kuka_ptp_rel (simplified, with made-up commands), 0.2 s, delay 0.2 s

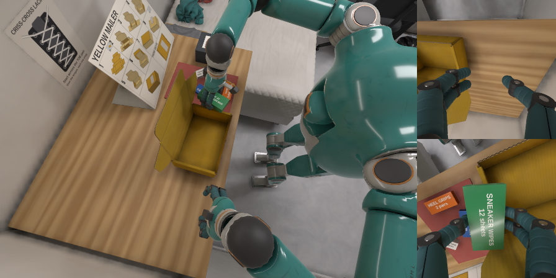R joints 104 47 -66 97 92 -96 15, 494 -65 131, -1 0 -100, 52 85 0, 48, tips 0 -33 145, 12 32 147, -12 32 147. L joints 66 87 -24 110 96 -86 -64, 504 319 191, 27 -21 -94, 27 95 -13, 50, tips 0 34 145, 12 -33 147, -12 -33 147. Torso joints 419. Base. Camera 524 323 741, -3 -35 -94, -100 -5 5

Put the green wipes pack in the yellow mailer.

R: PTP_REL {A1 2.24, A2 -8.38, A3 -0.59, A4 -9.99, A5 -1.34, A6 0.33, A7 -6.41}
R: GRIP(33.7)
